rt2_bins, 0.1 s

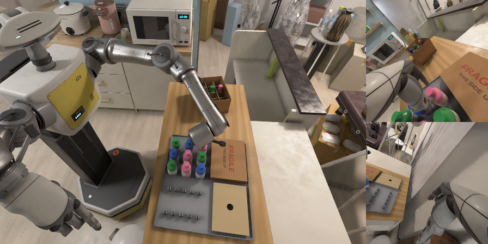R 475 -408 430, 0 0 -100, 98 -20 0, 71, tips 9 -10 133, 17 108 136, 6 47 81, -11 43 72. L 678 62 122, 0 0 -100, 13 -99 0, 23, tips 14 -23 134, 17 -78 135, 7 -47 80, -11 -43 71. Base. Camera 737 -447 900, -19 59 -78, 95 30 0

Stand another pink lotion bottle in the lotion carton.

0 128 128 128 128 128 128 78 128 128 128 128 128 128 128 128 128 128 128 128 128 128 127 128 128 128 199 128 128 128 128 128 128 128 128 128 128 128 128 128 128 128
